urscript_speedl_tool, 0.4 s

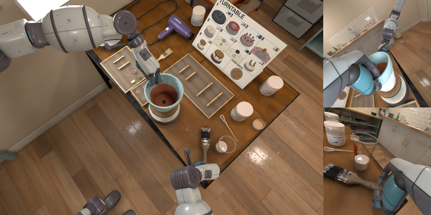R 203 933 33, 3 97 24, 99 0 -14, 4, tips 25 40 132, 27 74 135, 9 55 79. L -54 699 381, 10 99 -10, -69 14 71, 0, tips 22 -48 152, 34 -67 154, 10 -67 153. Base. Camera 1695, -1 94 34, 100 1 0

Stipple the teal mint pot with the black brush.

speedl(in_tool([-0.029, 0.006, -0.007, 0.04, 0.02, -0.18]), a=5) # right
rq_move(255) # right
set_thumb([0.000, 0.000, 0.000]) # right
set_index([0.000, 0.000, 0.000]) # right
set_middle([0.000, 0.000, 0.000]) # right
speedl(in_tool([0.000, 0.000, 0.000, 0.00, 0.00, 0.00]), a=5) # left
rq_move(255) # left
set_thumb([0.000, 0.000, 0.000]) # left
set_index([0.000, 0.000, 0.000]) # left
set_middle([0.000, 0.000, 0.000]) # left
set_base([0.000, 0.000, 0.000])
